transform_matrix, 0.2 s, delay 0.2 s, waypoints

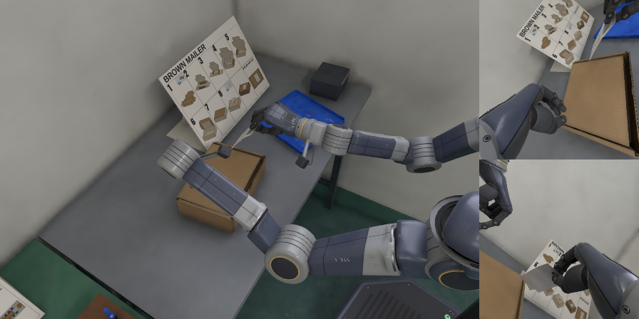R 645 68 191, 76 9 -64, 62 19 76, 0, tips 15 39 124, 23 50 125, 7 49 125, -10 43 56, -22 42 51. L 672 302 147, -2 2 -100, -85 52 3, 4, tips 15 -37 124, 24 -56 125, 6 -56 125, -10 -40 66, -22 -39 59. Base. Camera 137 635 922, 47 -46 -75, -74 -67 -6
right matrix: -0.189 0.618 0.763 0.645 0.978 0.189 0.089 0.068 -0.089 0.763 -0.640 0.191; gripper: 0.000; thumb: 0.015 0.039 0.124; index: 0.023 0.050 0.125; middle: 0.007 0.049 0.125; ring: -0.010 0.043 0.056; little: -0.022 0.042 0.051
left matrix: -0.523 -0.852 -0.022 0.672 -0.852 0.522 0.017 0.302 -0.003 0.028 -1.000 0.147; gripper: 0.004; thumb: 0.015 -0.037 0.124; index: 0.024 -0.056 0.125; middle: 0.006 -0.056 0.125; ring: -0.010 -0.040 0.066; little: -0.022 -0.039 0.059
base: 0.000 0.000 0.000

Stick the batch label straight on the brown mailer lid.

right matrix: -0.197 0.614 0.764 0.650 0.976 0.193 0.096 0.120 -0.088 0.765 -0.638 0.192; thumb: 0.016 0.056 0.117; index: 0.021 0.042 0.121; middle: 0.005 0.041 0.120; ring: -0.011 0.043 0.056; little: -0.021 0.041 0.051
left matrix: -0.523 -0.852 -0.023 0.672 -0.852 0.523 0.017 0.301 -0.002 0.028 -1.000 0.147; gripper: 0.003; thumb: 0.015 -0.038 0.124; index: 0.023 -0.056 0.126; middle: 0.006 -0.057 0.125; little: -0.021 -0.039 0.059
